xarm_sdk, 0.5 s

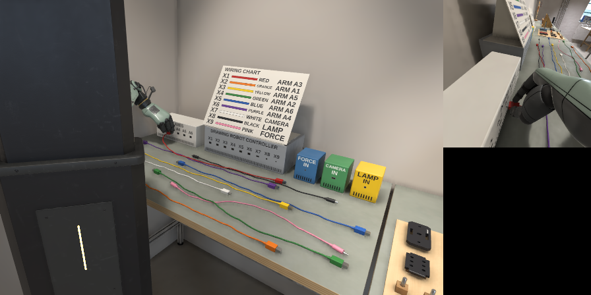R 675 -281 63, 30 -35 -89, -83 -55 -6, 1, tips 18 42 148, 23 71 150, 8 54 76, -14 51 68. Base. Camera -678 -115 493, 89 -30 -36, -30 -95 4
arm.set_servo_cartesian([674.6, -281.1, 62.7, -175.9, -27.4, -58.2])
arm.set_gripper_position(9)
arm.move_thumb(18.1, 42.0, 147.8)
arm.move_index(23.2, 70.9, 150.1)
arm.move_middle(8.0, 53.9, 76.2)
arm.move_ring(-13.7, 51.5, 67.9)
base.move(0.0, 0.0, 0.0)

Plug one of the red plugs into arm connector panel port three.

arm.set_servo_cartesian([686.8, -288.6, 61.3, -175.8, -27.5, -62.7])
arm.set_gripper_position(2)
arm.move_thumb(25.8, 69.8, 135.9)
arm.move_index(26.6, 41.5, 137.0)
arm.move_middle(8.1, 53.9, 75.2)
arm.move_ring(-13.7, 51.5, 66.8)
base.move(0.1, 0.0, 0.0)
